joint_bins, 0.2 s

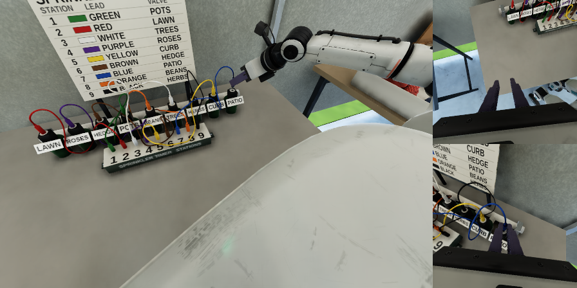R joints 118 94 -122 106 74 -42 18, 533 -502 143, 72 1 -69, 2 -100 0, 12. L joints 107 80 -78 112 101 -96 8, 428 366 270, 31 -15 -94, -44 -90 0, 32. Torso joints 330. Base. Head -41 50. Camera 128 -51 494, 48 -43 -76, -66 -75 0

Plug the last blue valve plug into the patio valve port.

125 128 126 128 125 132 130 0 128 128 128 128 128 128 128 63 128 128 128 128 128 128
